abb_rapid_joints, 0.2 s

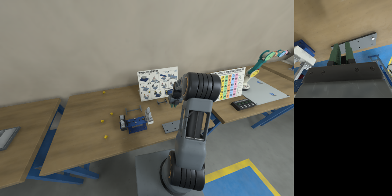R joints 19 30 105 1 45 -14, 487 -147 150, 0 1 -100, -10 -99 -1, 16. Torso joints 585. Base. Head -10 46. Camera 19 152 763, 68 -12 -72, -17 -98 0
MoveAbsJ [19.3,30.2,104.9,0.9,45.1,-14.0], vmax, fine, tool0;
g_MoveTo 15.7;
Set_torso [584.5];
Set_base [0.0,0.0,0.0];
Set_head [-10.0,46.0];

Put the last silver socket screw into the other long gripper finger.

MoveAbsJ [26.0,31.8,106.3,0.4,41.8,-24.7], vmax, fine, tool0;
Set_head [-9.9,46.0];
